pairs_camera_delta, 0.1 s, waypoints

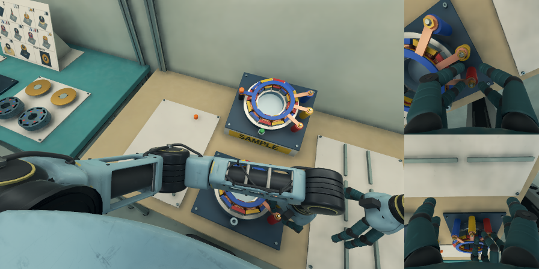R 380 219 506, -23 45 86, -38 77 -51, 112, tips 19 -66 132, 19 66 131, -19 66 131, -19 -66 131. L 231 215 530, 7 51 86, 62 66 -44, 22, tips 19 19 131, 19 -19 131, -19 -19 131, -19 19 131. Base. Camera 1531, 0 -55 -83

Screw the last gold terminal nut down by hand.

R: position x=-1 y=+0 z=+0 rotation rx=+0.2 ry=+0.4 rz=-0.2 thumb thumb_x=+0 thumb_y=+0 thumb_z=+0 index index_x=+0 index_y=+0 index_z=+0 middle middle_x=+0 middle_y=+0 middle_z=+0 ring ring_x=+0 ring_y=-1 ring_z=+0 | L: position x=-1 y=+0 z=+2 rotation rx=-0.2 ry=-1.7 rz=-2.4 grip=-1 index index_x=+0 index_y=+0 index_z=+0 middle middle_x=+0 middle_y=+0 middle_z=+0 ring ring_x=+0 ring_y=+1 ring_z=+0 | base forward=+0 left=+0 turn_left=+0.0
